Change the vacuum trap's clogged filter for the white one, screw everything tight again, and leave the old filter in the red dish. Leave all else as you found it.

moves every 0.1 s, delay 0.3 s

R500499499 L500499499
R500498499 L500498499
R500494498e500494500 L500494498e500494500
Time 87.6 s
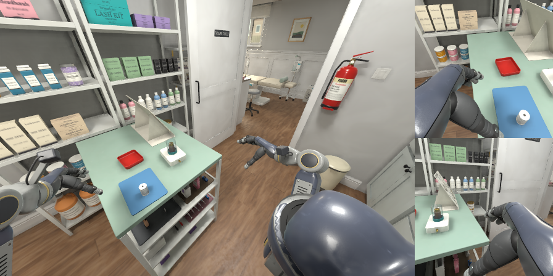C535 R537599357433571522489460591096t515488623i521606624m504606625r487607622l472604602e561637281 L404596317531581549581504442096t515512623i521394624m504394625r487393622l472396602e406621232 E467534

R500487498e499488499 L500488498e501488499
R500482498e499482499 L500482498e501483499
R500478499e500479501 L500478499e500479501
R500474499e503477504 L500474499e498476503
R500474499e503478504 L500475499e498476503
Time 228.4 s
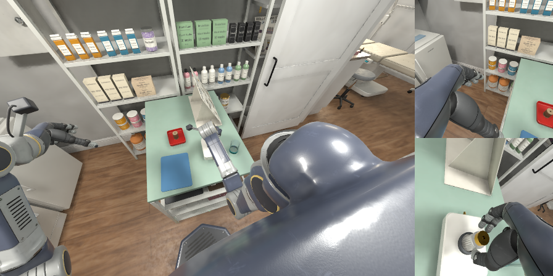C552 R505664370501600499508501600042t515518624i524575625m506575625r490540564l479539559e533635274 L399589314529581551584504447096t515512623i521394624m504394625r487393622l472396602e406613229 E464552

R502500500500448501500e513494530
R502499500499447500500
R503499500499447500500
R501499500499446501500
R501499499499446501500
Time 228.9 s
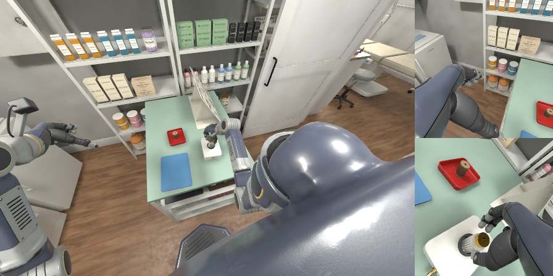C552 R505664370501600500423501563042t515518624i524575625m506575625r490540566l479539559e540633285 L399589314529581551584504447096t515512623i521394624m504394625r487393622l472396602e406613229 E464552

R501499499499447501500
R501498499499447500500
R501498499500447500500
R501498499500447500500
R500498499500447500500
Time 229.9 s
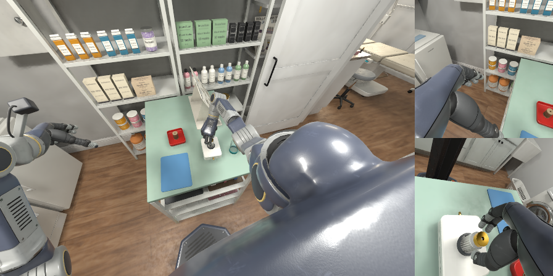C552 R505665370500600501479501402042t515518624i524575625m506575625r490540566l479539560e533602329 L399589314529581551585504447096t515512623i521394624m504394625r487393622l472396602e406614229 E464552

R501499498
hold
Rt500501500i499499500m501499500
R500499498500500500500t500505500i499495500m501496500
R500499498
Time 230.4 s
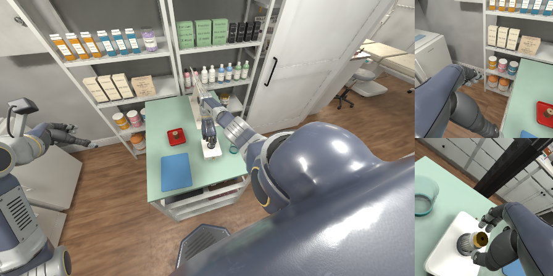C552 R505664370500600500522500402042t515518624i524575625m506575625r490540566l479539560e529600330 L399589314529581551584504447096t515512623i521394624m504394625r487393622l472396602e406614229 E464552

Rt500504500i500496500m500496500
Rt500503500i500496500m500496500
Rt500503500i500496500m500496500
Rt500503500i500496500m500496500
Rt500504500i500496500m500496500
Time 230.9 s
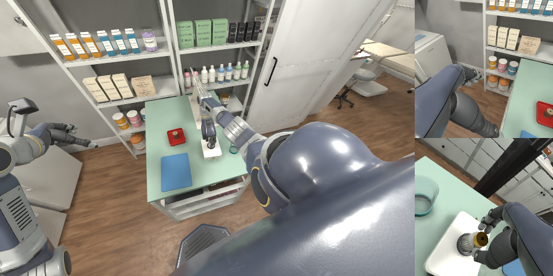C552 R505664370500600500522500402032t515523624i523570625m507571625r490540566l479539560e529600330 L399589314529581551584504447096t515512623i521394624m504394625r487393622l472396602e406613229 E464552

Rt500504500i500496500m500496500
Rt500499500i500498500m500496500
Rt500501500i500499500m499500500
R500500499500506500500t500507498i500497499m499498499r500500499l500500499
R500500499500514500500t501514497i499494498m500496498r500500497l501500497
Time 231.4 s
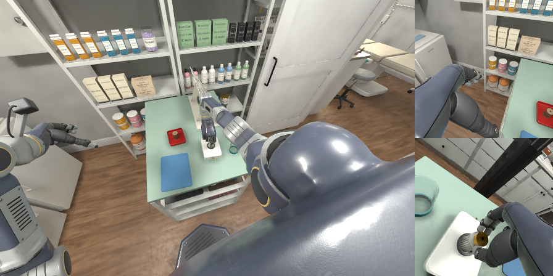C552 R505664370500600500522500402024t515526625i524565626m507565625r490540566l479539560e529600330 L399589314529581551584504447096t515512623i521394624m504394625r487393622l472396602e406613229 E464552

R501500498500528500500t501516496i499492498m500493498
R501500498500542500500r500500497l501501497
R500500498500550500500t503515496i499492498m500493498r500500497l501500497e527521485
R500500498501553500500l500500498
R500500498501553500500r500500497l500500498
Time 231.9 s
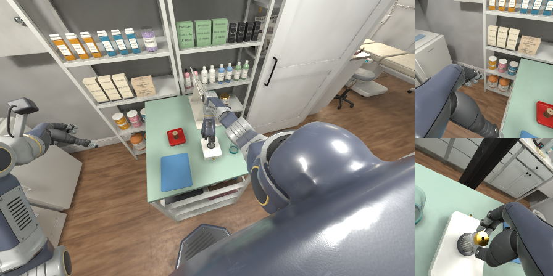C552 R505665370500600500481500402020t514528624i524564625m506564625r490540563l479539556e534603328 L399589314529581551584504447096t515512623i521394624m504394625r487393622l472396602e406613229 E464552

R500500498500553501500l500500498
R500500498500553501500r500501497l500501498
R500500498500553500500
R500500498500553499500
R500500498501553499500t504515496m499493497r499501499l500501499
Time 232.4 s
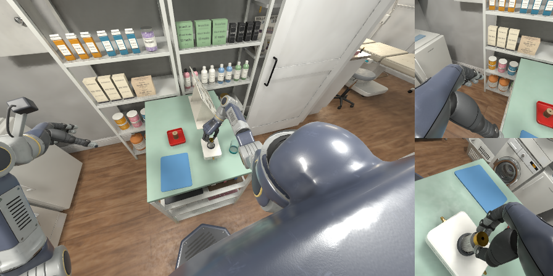C552 R505664370500600500407500464020t514528624i524563625m507564625r491540558l479540553e545621310 L399588314529581551584504447096t515512623i521394624m504394625r487393622l472396602e406613229 E464552

R500500498501553500500
R500500498500553500500
R500500498500552500500t504515496r500501499l500501499
R499500498501551499500
R499500498501550499500e489503478
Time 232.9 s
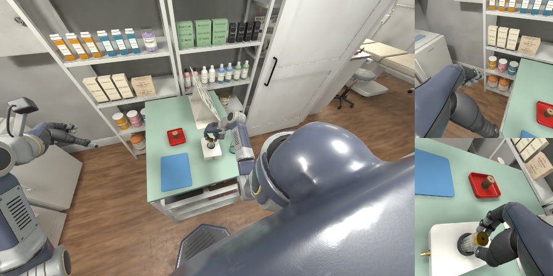C552 R505664370500600499427501568020t514529624i524564625m506564625r490542557l478541552e540633284 L399588314529581551584504447096t515512623i521394624m504394625r487393622l472396602e406613229 E464552

R499500498500549499500e487501489
R500500499500549499500e485500500
R499500499500551499500t504514496i498491497r500501500
R499500498500552499500
R500500499500553499500
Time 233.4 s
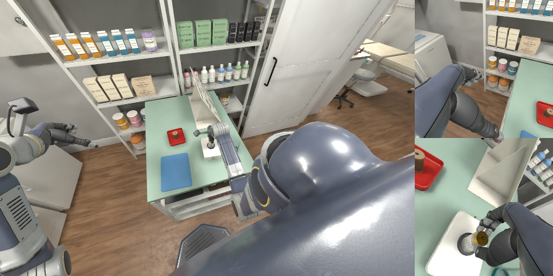C552 R505664370499600499514501599020t515529624i524564625m506563625r490542556l478542551e534635275 L399589314529581551585504447096t515512623i521394624m504394625r487393622l472396602e406613229 E464552

R499500499500553499500
R500500499499553499500
R500500499499553499500
R500500499499553499500
R500500499499553500500
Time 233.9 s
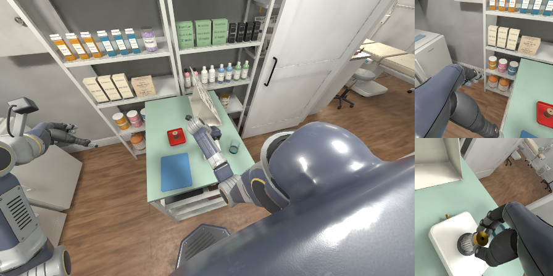C552 R505664370499600500587501550020t516528624i524563625m506563624r490543556l478542551e522630290 L399589314529581551585504447096t515512623i521394624m504394625r487393622l472396602e406613229 E464552

R500499499499553500500
R500499499499543500500
R500499499499522500500
Rt502515496m501495499
hold
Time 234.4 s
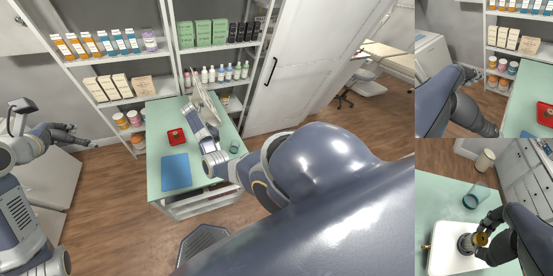C552 R505664370500600500591500458020t516528624i524563625m506563624r490543556l478542551e507616308 L399589314529581551585504447096t515512623i521394624m504394625r487393622l472396602e406613229 E464552

hold
Rt501509498i499495499m500497499
R500500499500498500500t500501500i500499500m499500500
R500499499500493500500t500499500i500501500m499501500
R501499499501485500500t500497500i500502500m500502500
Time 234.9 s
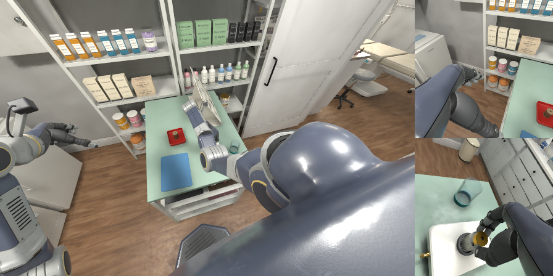C552 R505664370500600500589500454020t516528624i524564625m507563625r490543556l478542551e507614310 L399589314529581551584504447096t515512623i521394624m504394625r487393622l472396602e406613229 E464552

R501500499501469500500t500496500i500503500m500504500
R501500499500454500500t500493500i500507500m500508500r500499502l500499501
R501500499500448500500t499493500i500509500m500509500r500497503l500498504
R501499498500447500500r500498506l501497504
R501499498500447500500r500499505l501499505
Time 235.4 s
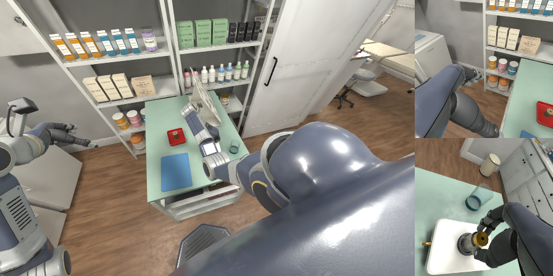C552 R505664370500600500600500498030t516523624i524569626m506569625r490543556l478542551e512623300 L399589314529581551584504447096t515512623i521394624m504394625r487393622l472396602e406613229 E464552

R500500499500447500500
R500500499500447500500r500500502l500500503
R500500499500447500500r500500502
R501500499501448500500r500500502l500500502
R502499500501449501500r500500502
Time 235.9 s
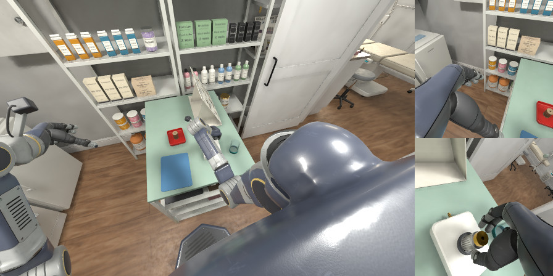C552 R505664370500600499554501584042t515518624i524575626m506575625r490541563l479539557e528633281 L399588314529581551584504447096t515512623i521394624m504394625r487393622l472396602e406613229 E464552

R502499500500451501500e513500497
R501499500500452501500e516499509
R502501500500450501500r500500501e516497519
R502500500500448501500
R502500500500447500500
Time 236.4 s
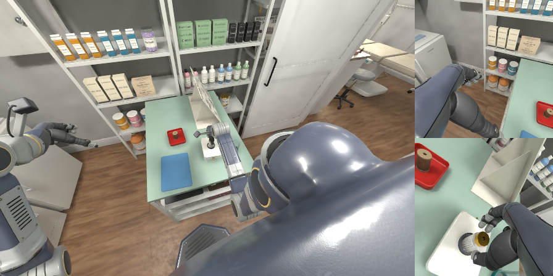C552 R505664370501600499462501592042t515518624i524575626m506575625r490541565l478539559e537635276 L399589314529581551584504447096t515512623i521394624m504394625r487393622l472396602e406613229 E464552

R501499500500446500500
R501499500499446501500
R501499499499447501500
R501498499499447500500
R501498499499447500500
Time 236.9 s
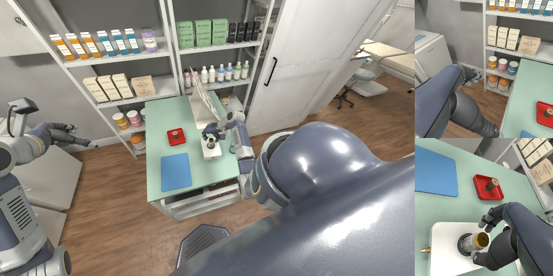C552 R505665370501600501401501517042t515518624i524575626m506575625r490540566l478539559e543629295 L399589314529581551584504447096t515512623i521394624m504394625r487393622l472396602e406613229 E464552

R501498499499447500500
R500498499499447500500
R500498499500447500500
R500498498500447500500
R500498498500447500500
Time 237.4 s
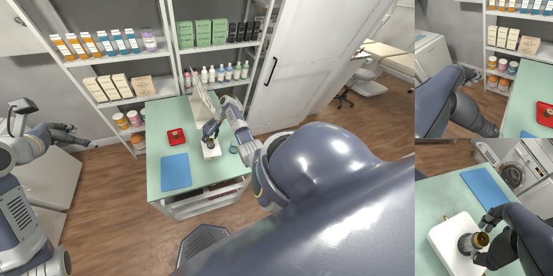C552 R505665370500600500434500425042t515518624i524575626m506575625r490540566l478539559e541612321 L399589314529581551585504447096t515512623i521394624m504394625r487393622l472396602e406614229 E464552

R500498499500448500500
R500499499500463500500
R500499498500484500500
hold
R501499498
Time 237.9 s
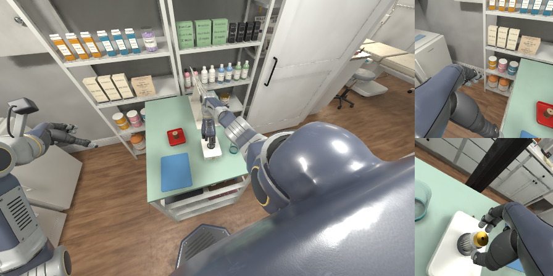C552 R505665370500600500520500402042t515518624i524575626m506575625r490540566l478539559e529600330 L399589314529581551585504447096t515512623i521394624m504394625r487393622l472396602e406613229 E464552

Rt500502500i499498500m500498500
Rt500505500i499494500m500495500
Rt500505500
Rt500505500i500494500m500495500
Rt500504500i500494500m500495500
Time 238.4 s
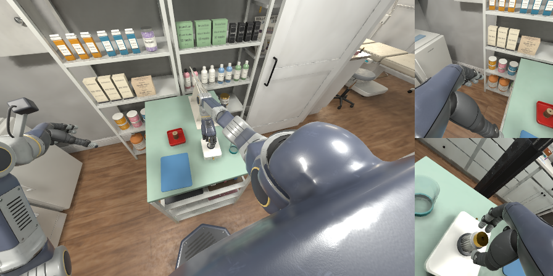C552 R505665370500600500523500403038t515520624i523573626m506573625r490540566l478539559e529600330 L399589314529581551584504447096t515512623i521394624m504394625r487393622l472396602e406614229 E464552

Rt500504500i500494500m500495500
Rt500504500i500494500m500495500
Rt500504500i500499500m500495500
Rt499500500m500495500
R501500499500506500500t500505499i500495499m500498499
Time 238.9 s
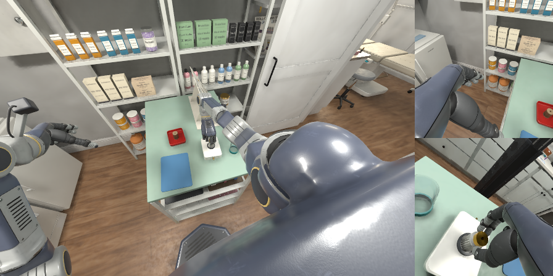C552 R505664370500600500523500403024t515526624i524565626m506565625r490540566l478539559e529600330 L399589314529581551584504447096t515512623i521394624m504394625r487393622l472396602e406613229 E464552

R501502499500514500500t501511497i499492498m500496498r500500497l501500498
R501502499500528500500t502516495i499490497m500494496
R501502498500542500500t503516496m500493497r500500497l501500497e522512493
R500501498501550500500t503515496r500500497
R501501498501553501500l500500498
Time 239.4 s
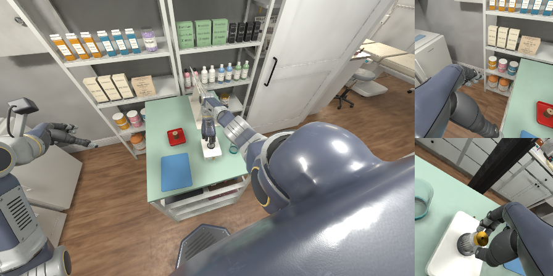C552 R505665370500600500499500400021t514528624i524564626m506564625r490540564l479539558e531601330 L399589314529581551584504447096t515512623i521394624m504394625r487393622l472396602e406614229 E464552

R501501498500553501500r500500497l500500498
R500501498500553500500t504515496r500500497l500500498
R500501498500553500500
R500501498500553500500r500501497l500501498
R500501498500553500500
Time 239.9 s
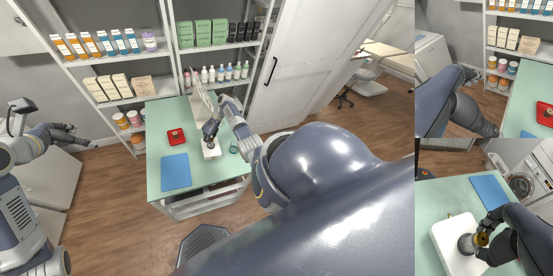C552 R505665370501600500417501444020t514528624i524563625m506563625r490540560l479540554e544617315 L399588314529581551584504447096t515512623i521394624m504394625r487393622l472396602e405613229 E464552

R500501498500553500500
R500501498500553500500r499501499l500501499
R500501498500553500500
R500501498500553500500
R500501498501551500500t505516496r500501499l500501499
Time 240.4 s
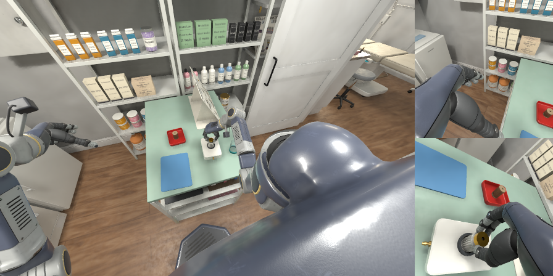C552 R505665370500600499413501549020t514528624i524563625m506563625r490542557l478541552e542631290 L399588314529581551584504447096t515512623i521394624m504394625r487393622l472396602e406613229 E464552

R500501498501550500500
R500501498500549500500e489501487
R500501498500548499500e486500497
R499501498500549499500
R500501498500551500500
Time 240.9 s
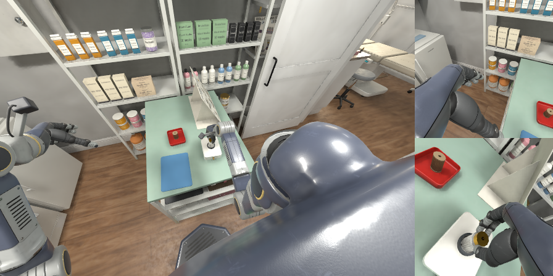C552 R505665371499600499490501600020t515528624i524563625m506563625r490543556l478542551e536635275 L399589314529581551584504447096t515512623i521394624m504394625r487393622l472396602e406613230 E464552

R500501498500552500500
R500501499499553499500
R500501499499553499500
R500501499500553499500
R500501499499553500500
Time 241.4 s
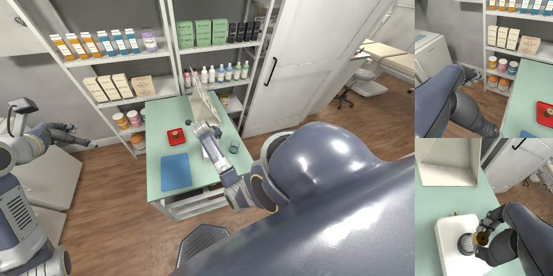C552 R505665371499600500570501572020t515528624i524563625m506563625r490543556l478542551e527632286 L399589314529581551585504447096t515512623i521394624m504394625r487393622l472396602e406613230 E464552

R500500498499545500500
R500500498499524500500
R500500498499507500500
Rt506515496i498491498
hold
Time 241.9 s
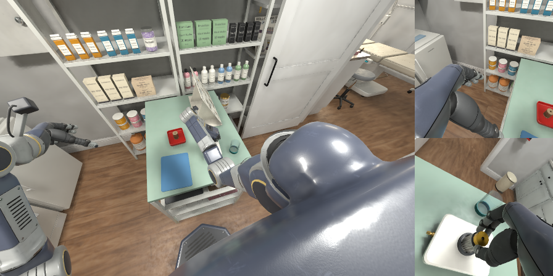C552 R505665370500600500600500498020t514529624i524563625m506564625r490543556l478542551e514623301 L399589314529581551584504447096t515512623i521394624m504394625r487393622l472396602e406613229 E464552

R500501498500503500500
R500501499500510500500
R500501499500517500500
R500501499500521500500
R500500498500519500500
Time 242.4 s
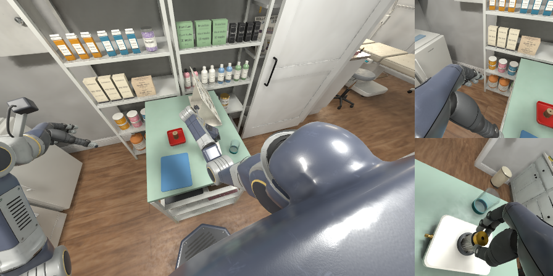C552 R505665370500600500600500491020t515529624i525563626m506564625r490543556l478542551e513622303 L399589314529581551584504447096t515512623i521394624m504394625r487393622l472396602e406613229 E464552

R500500498500511500500
Rt507515496i497490497
hold
hold
R500501498499508501500
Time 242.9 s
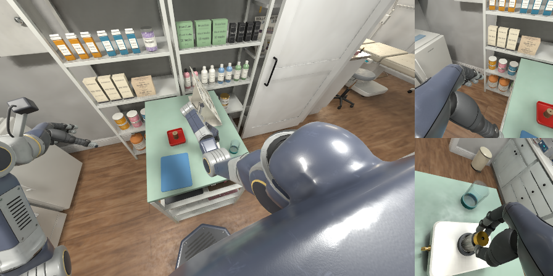C552 R505665370500600500595500467019t514529624i524563626m506564625r490543556l478542551e509618307 L399589314529581551584504447096t515512623i521394624m504394625r487393622l472396602e406613229 E464552

R500501498500516501500
R501501498500521500500t508515496e489484513
R500501498500521500500
R499500497500513500500
hold
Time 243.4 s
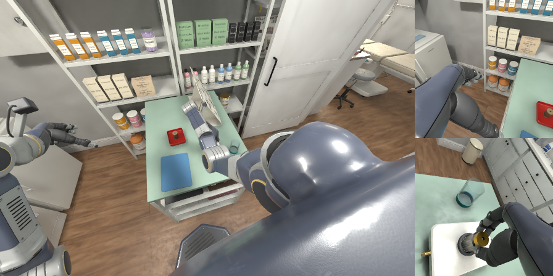C552 R505665370500600500586500449020t514528624i524562626m506564625r490543556l478542551e507614311 L399589314529581551584504447096t515512623i521394624m504394625r487393622l472396602e406613229 E464552

Rt509516495i498492497
hold
Rt507512497i499494498m499494498
Rt502504499i499498499m500498499
Rt500499500i500501500m500501500
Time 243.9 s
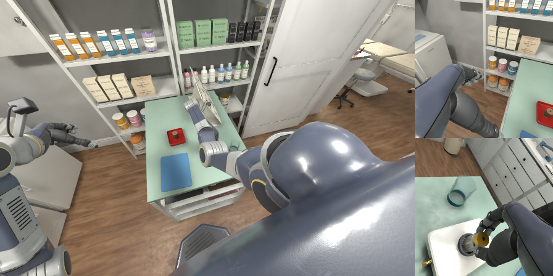C552 R505665370500600501580500440020t514528624i524562625m506564625r490543556l478542551e506612312 L399589314529581551584504447096t515512623i521394624m504394625r487393622l472396602e406613229 E464552

R500500498500501501500t500498500i500502500m500502500
R500500498t500497500i500503500m500504500
Rt500496500i499503500m500505500
Rt501489500i500514499m500512500r500500503l501498503
Rt501482500i499521499m500519500r500499504l501497504
Rt501477500i500525500m500524501r500498507l500499503
